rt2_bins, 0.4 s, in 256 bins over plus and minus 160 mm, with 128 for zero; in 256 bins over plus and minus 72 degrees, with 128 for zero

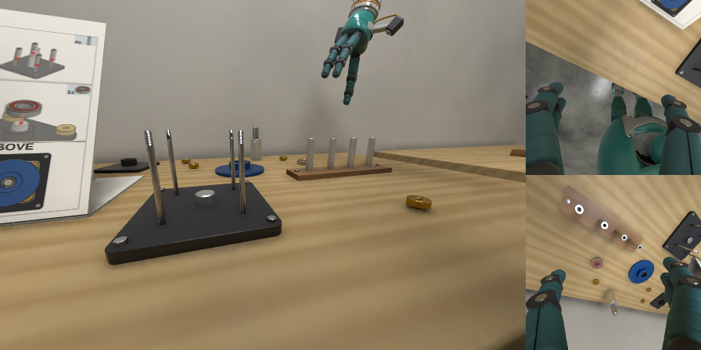R 396 -490 199, 8 27 -96, -20 95 25, 126, tips 0 -75 146, 12 74 147, -12 74 147. L 330 149 179, 0 0 -100, 0 -100 0, 126, tips 0 75 145, 12 -74 147, -12 -74 147. Base. Camera 170 -60 103, 74 -62 -26, -65 -76 0

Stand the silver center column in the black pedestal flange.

0 176 143 116 125 129 146 0 128 128 128 128 128 128 128 128 128 128 128 128 128 128 128 0 128 128 128 128 128 128 128 128 128 128 128 128
